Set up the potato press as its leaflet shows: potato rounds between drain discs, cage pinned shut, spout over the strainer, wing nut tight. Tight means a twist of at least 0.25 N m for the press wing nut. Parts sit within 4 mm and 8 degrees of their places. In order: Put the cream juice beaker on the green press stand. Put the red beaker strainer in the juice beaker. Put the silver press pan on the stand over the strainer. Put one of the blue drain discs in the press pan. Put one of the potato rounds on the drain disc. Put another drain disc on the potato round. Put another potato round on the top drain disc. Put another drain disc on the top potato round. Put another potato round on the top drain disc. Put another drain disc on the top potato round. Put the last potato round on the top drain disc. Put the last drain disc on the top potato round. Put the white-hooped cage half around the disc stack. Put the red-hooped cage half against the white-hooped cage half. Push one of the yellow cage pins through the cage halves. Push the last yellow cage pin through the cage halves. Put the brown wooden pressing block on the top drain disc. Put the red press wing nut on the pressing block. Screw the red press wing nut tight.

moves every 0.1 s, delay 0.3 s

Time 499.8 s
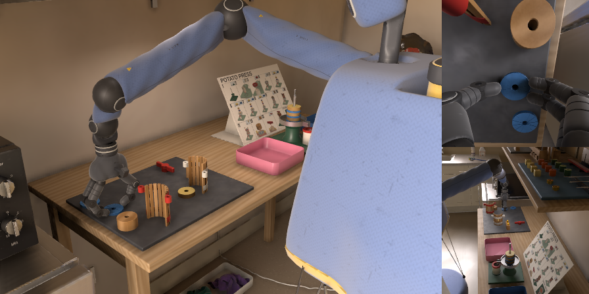C522 R417657523500600500430500429048t500463659i515532660m485533660e505528573

Rt500505497i500496499m500496499
Rt500506496
Rm500495499
Rt500506498i500495499
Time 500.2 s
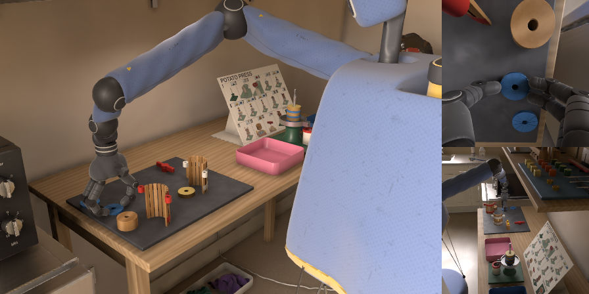C522 R417657523501600500430500429048t500462663i515533660m485533660e505527573

hold
R501497499
R501495499
R501492500e502495498
R501490500e502493498
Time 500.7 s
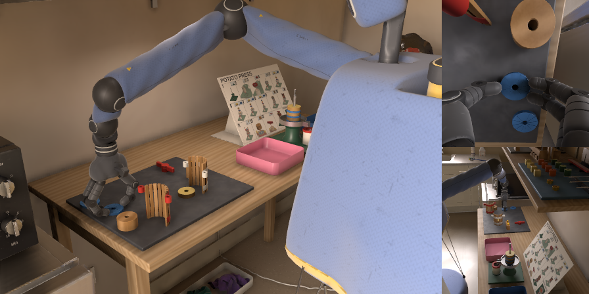C522 R417657523501600500430500429047t500463661i515532660m485533661e505528573

R501489500
R501488499
R501489499
R500489498
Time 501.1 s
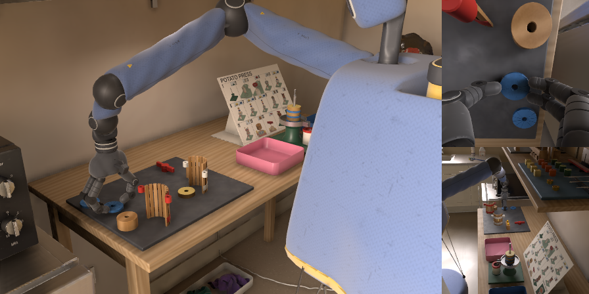C522 R417654523500600500430500429047t500463661i515532660m485532661e506525573

R500491499
R501493499
hold
hold
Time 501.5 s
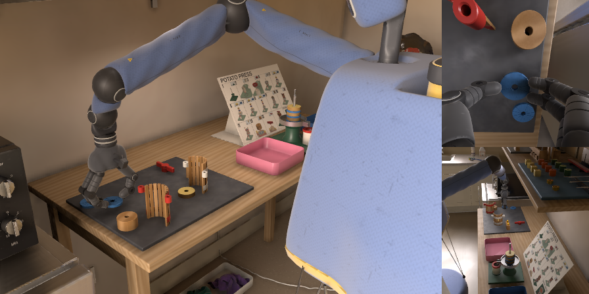C522 R417650522500600500430500429047t500463661i515532660m485532661e507523573

hold
R504493505
R509486510
R514478517
R518473522
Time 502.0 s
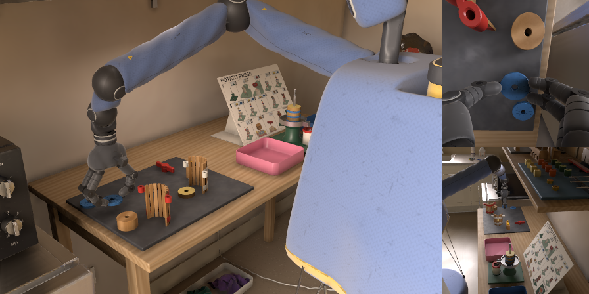C522 R417649522500600500430500429047t500463661i515532660m485532661e507522573

R524470527e526477523
R530471529e530476526
R537477528500499500500e533480530
R543484527e535485534
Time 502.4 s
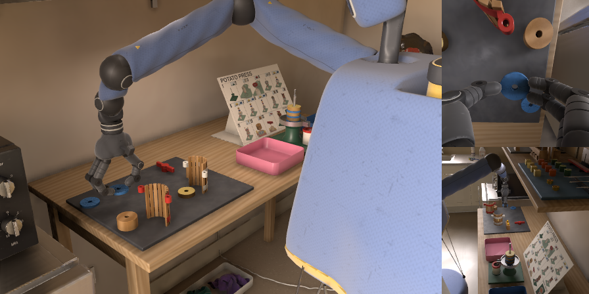C522 R422642529500600500430500429047t500463661i515532660m485532661e513516579

R545488526500499499500e535488533
R545488527e536488532
R544487525500499499500e537488529
R543485524500499499500e539488526
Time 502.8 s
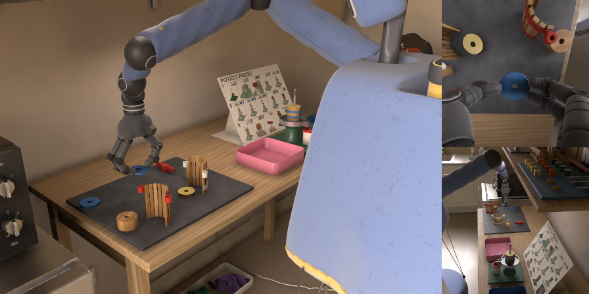C522 R436632541499600500431499428047t500463661i515532660m485532661e528507592

R543486525e539490525
R543487527500499499500e540491525
R541488529e541492524
R540490531500499499500e542493522
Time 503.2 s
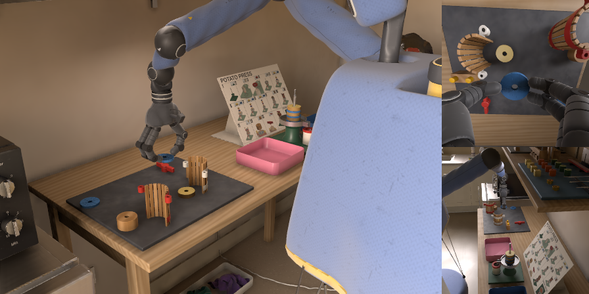C522 R455627552499600500432499427047t500463661i515532660m485532660e544501605

R539490531
R540489532
R541490533501500499500e546496519
R541489533e548495516
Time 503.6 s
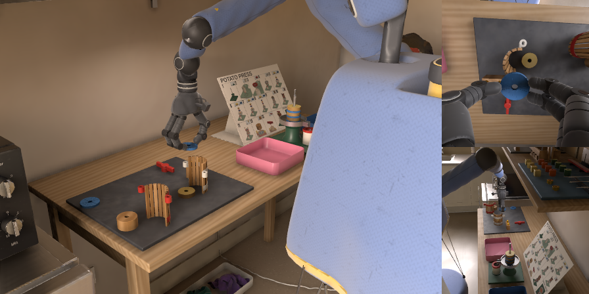C522 R472623565499600500432499426047t500463661i515532660m485532660e563497615

R540488531e548496514
R540488530e548497513
R539489529e548498512
R540489528e548500511
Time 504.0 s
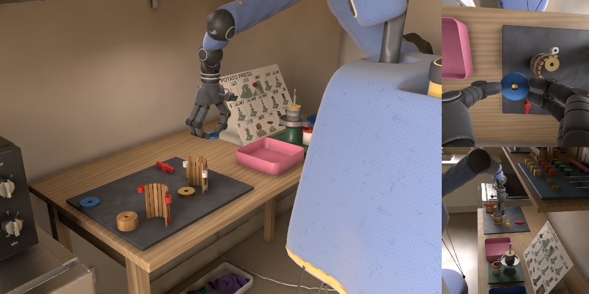C522 R489619579499600500433499426047t500463661i515532660m485532660e583495624

R540490529501500499500e549502509
R540490529501499500500e551503508
R539490531e551504506
R540490532t500506497i500497499m500496499e549505505
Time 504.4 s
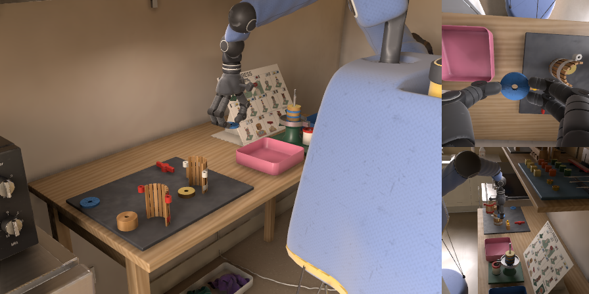C522 R506614592499600500433499426047t500463661i515532660m485532660e604494629

R540490531e549507503
R540490531e549508502
R539488531e547509500
R538487531501500499500e545509499
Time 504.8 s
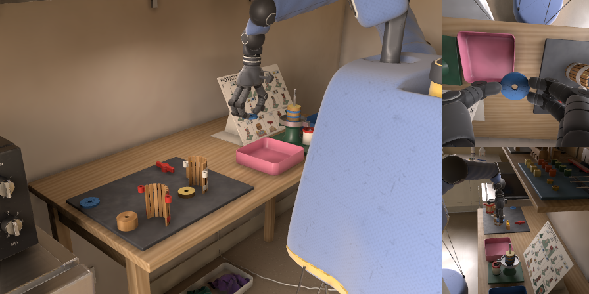C522 R522611606498600500434499425047t500463661i515532660m485532661e626495632

R539488531e544511498
R540488533e545512497
R539489534502500500500e543514496
R536489536e539514496
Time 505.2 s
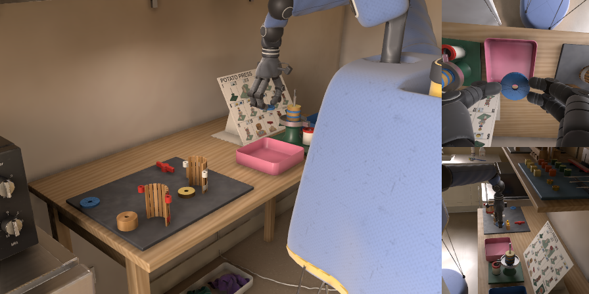C522 R539607619498600500434499425047t500463661i515532661m485533661e647499632

R533492540502502500500e533515497
R529494544502503500500e528515498
R526494546503503500500e524515499
R525493546503503500500e521514499
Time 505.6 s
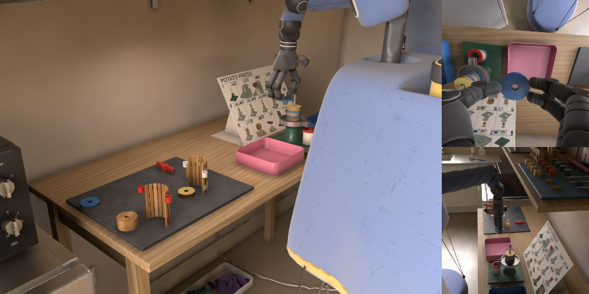C522 R555603634497600501434499425047t500464661i515532661m485533661e666505630

R520495542e514511500
R515498539502502500500e508509501
R507501531502501500500e501506503
R503502523e498504503
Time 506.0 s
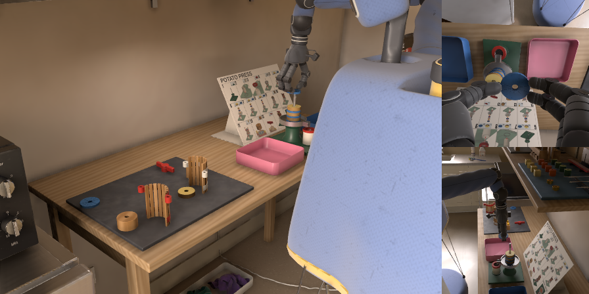C522 R566601653495600503431499428047t500464661i515532661m485533661e677511630

R500501511
R500499503
hold
hold
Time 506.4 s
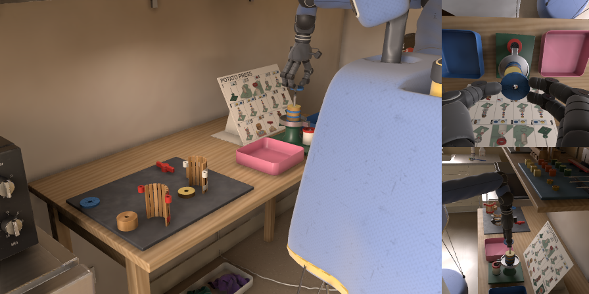C522 R571602667495600504430499429047t500464661i515532661m485533661e678513630

hold
hold
hold
hold
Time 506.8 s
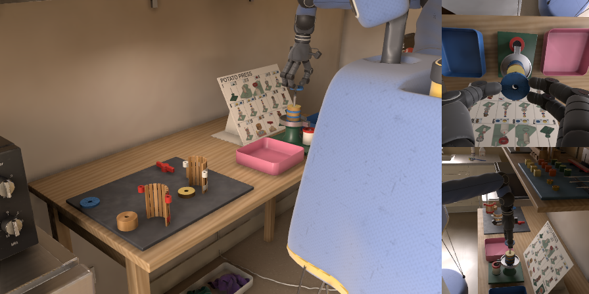C522 R571602668495600505430500429047t500464661i515532661m485533661e678513630

hold
R499498497
hold
R499498497
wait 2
R499498499
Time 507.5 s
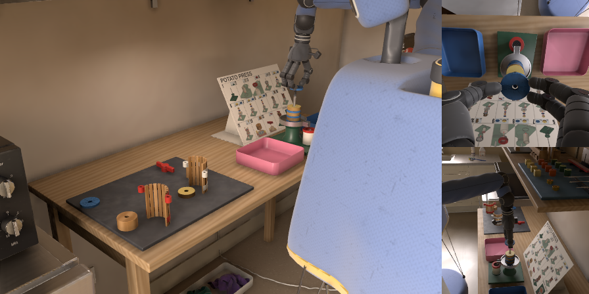C522 R570602668495600505430500429047t500464661i515532661m485533661e678513630

R498498499
R498500499
R499502499
R500504499
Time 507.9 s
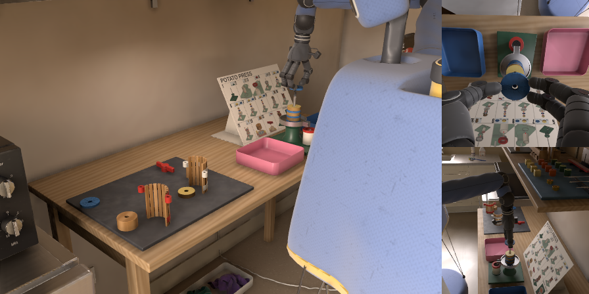C522 R570602668495600505430500429047t500464661i515532661m485533661e678513630

R500504499
R500504498
R500504498
R500505498
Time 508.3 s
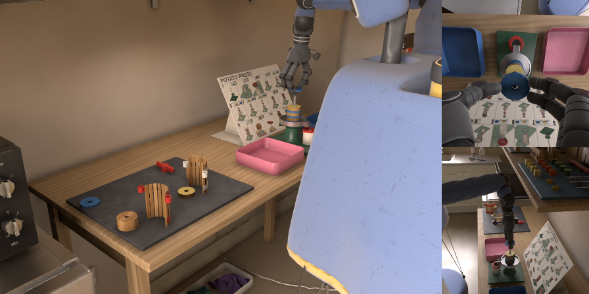C522 R570603668495600505430500429047t500464661i515532661m485533661e677513631

R499506499499500499500
R499509499
R499513499498500498500
R500516499498500497500e490502506
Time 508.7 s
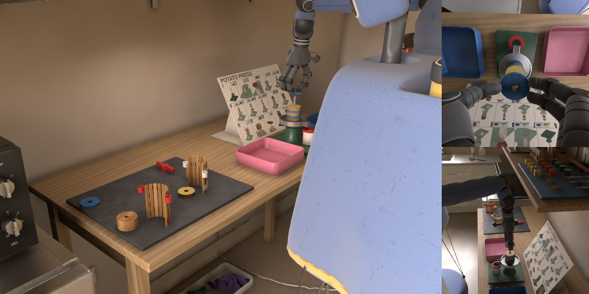C522 R570606668495600505430500429047t500464661i515532661m485533661e677515631

R499517499498500497500e489501506
R499517499498500498500
R500516499
R500511499
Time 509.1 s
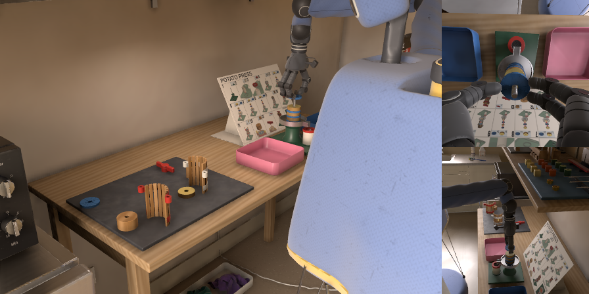C522 R570612668499600502430500429047t500463660i515532661m485533661e674515633

R500506498
R500502498
hold
hold
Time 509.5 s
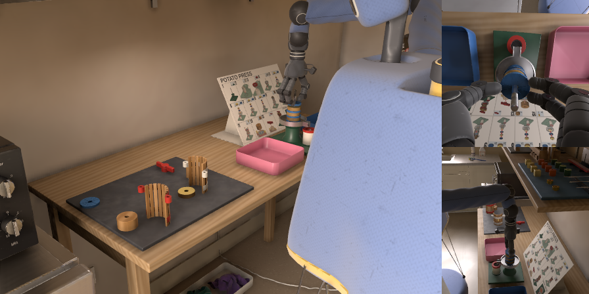C522 R570619669500600500430500429047t500464660i515532661m485533661e672517635

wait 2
Rt500503499i500498500m500498500
Rt500501500i500499500m500499500
Rt500498503i500502500m500502500
Rt500497504i500503500m500503500
Rt500495507i500506504m500506504
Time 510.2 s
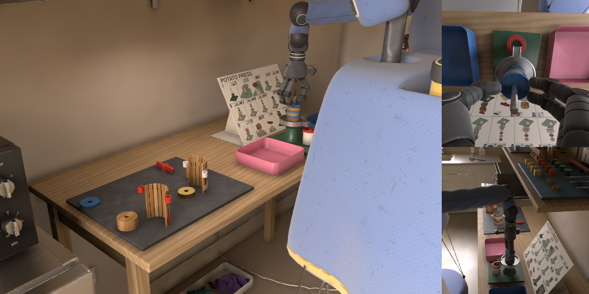C522 R570619668500600500430500429047t500464660i515532661m485533661e672518635

Rt500497505i500506508m500507508
Rt500498503i500506508
Rt500498501
Rt500500499
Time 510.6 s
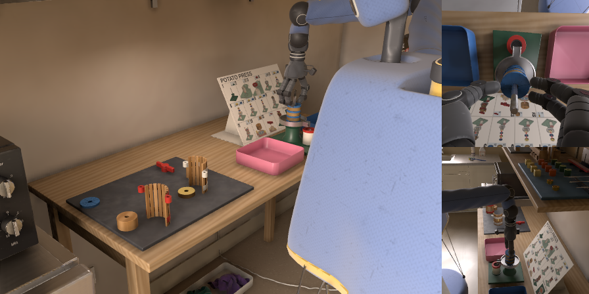C522 R570619668500600500430500429055t500460666i515537663m485537663e672518635

Rt500500499
Rt500501499i500499500
Rt500499500
hold
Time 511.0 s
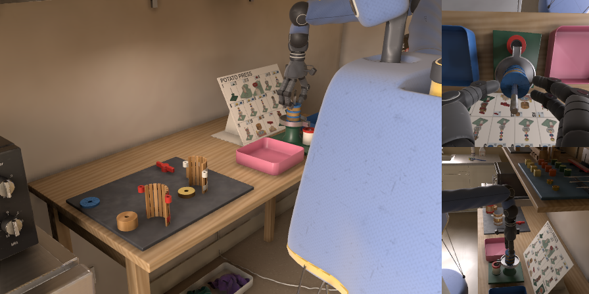C522 R570619668500600500430500429061t500458668i515541669m485541669e672518635

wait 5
R505495493t500502500i500499500m500498500
R512491486t500504499i500497499m500496499
R521490477500499500500t500501500i500499500m500499500e524505492
R524491470500497500500t500503500i500498500m500498500e527507490
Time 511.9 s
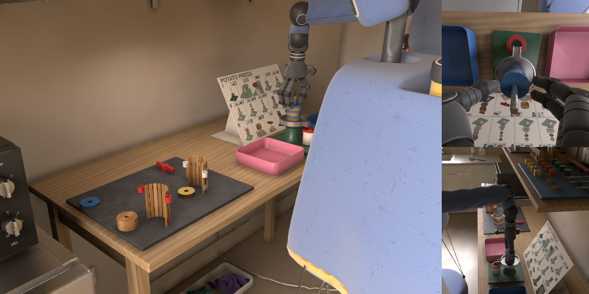C522 R570619668500600500430500429061t500458667i515541669m485541669e672517635

R512493462500496499500t500504499i500497499m500497499e517504493
R495495455499496499500t500505499i500496499m500496499e503498497
R478496454499497499500e486490502
R469498456499498499500t500496500i500503499m500503500e477486504
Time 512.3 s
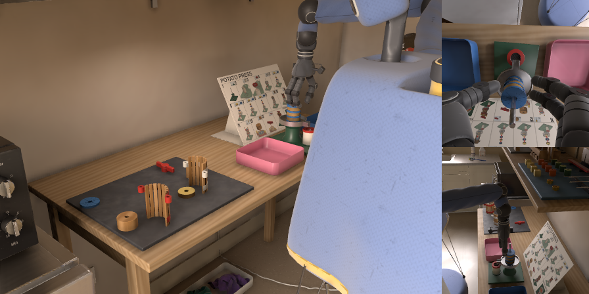C522 R577616661500600501431500427057t500460667i515539669m485539669e682519632

R465499458499498500500e470484506
R463499458499497500500e467484506
R463499459499493501500e465485505
R463501459499489501500e464486504
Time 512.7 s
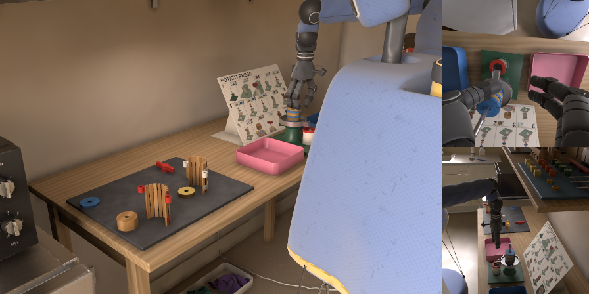C522 R571615643501600501434501425050t500464666i515536668m485536668e677515632

R462502461499486501500e461486505
R460503462499484501500e457487505
R459503464499483500500e455489503
R459502465499483500500e455490501
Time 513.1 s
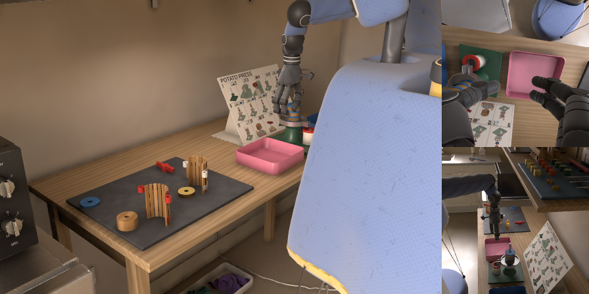C522 R557615627501600501441501419058t500460666i515540667m485539668e662507633

R460503464499483501500e455491501
R461503464499483501500e455492500
R460503464499483501500e453493498
R459502465499483501500e453494496
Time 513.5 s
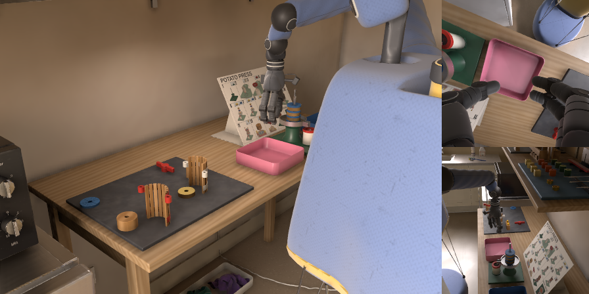C522 R540617612501600501462502408058t500460666i515540667m485539668e641500633

R459500464499483501500e452493494
R461500464499483501500e453495493
R461501463499483501500e453496491
R462503462499484501500e453498489
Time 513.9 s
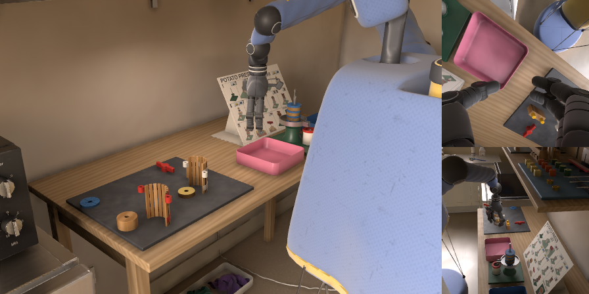C522 R524618598501600501485501401058t500460666i515540667m485539668e620495631

R461503463500484501500e453499488
R461502463500483501500e452499486
R462502463499483500500e454499484
R462503463499484500500e455500482
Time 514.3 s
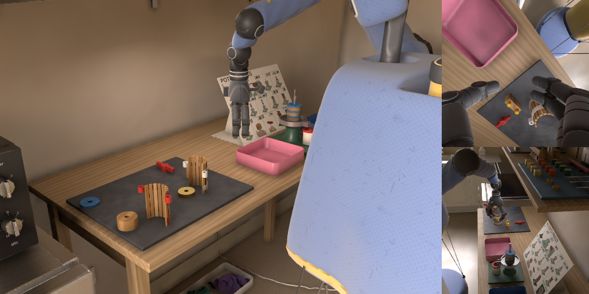C522 R508620583501600500509500400058t500460666i515540667m485539668e600491626

R461504463500484501500e455502481
R460505463500485501500e454503480
R459508464500488501500e453506479
R459511466500490501500e454509479
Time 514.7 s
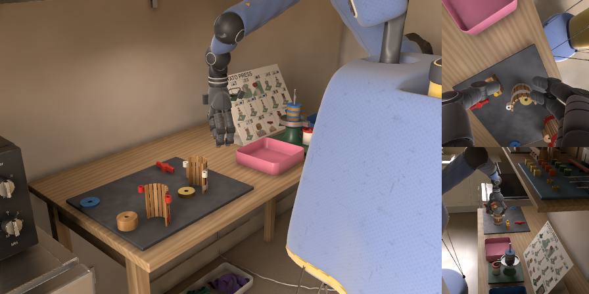C522 R492621568501600500533500405058t500460666i515540667m485539668e579490618

R464514470500491501500e459512482
R470516475499493501500e465513485
R480518483499496501500
R489517491
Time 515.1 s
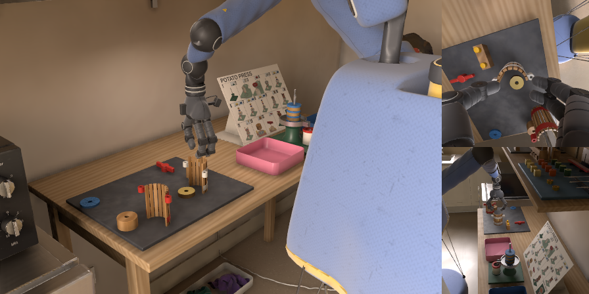C522 R475625554501600501549500413058t500460666i515540667m485539668e559491607

R496511496
R499503498
hold
hold
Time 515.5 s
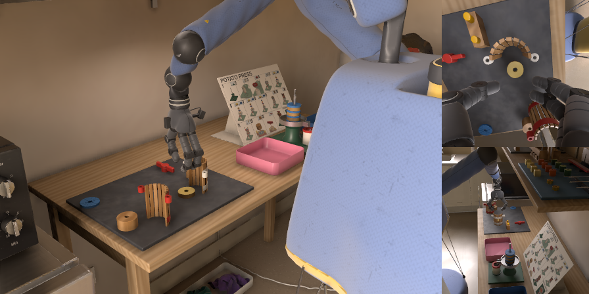C522 R466632546501600500555499417058t500460666i515540667m485539668e547496603

hold
hold
hold
R500500499
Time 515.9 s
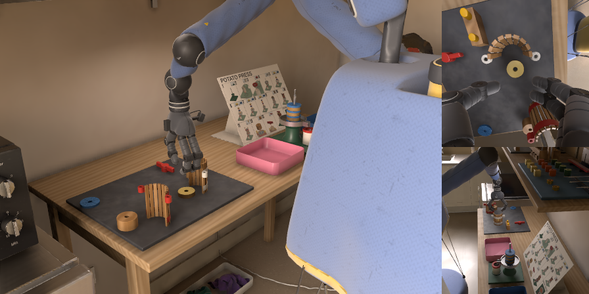C522 R466633546500600500555500417058t500460666i515540667m485539668e546497603

hold
hold
R500499499
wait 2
R500501499
R501504498
R501508498
R501510499
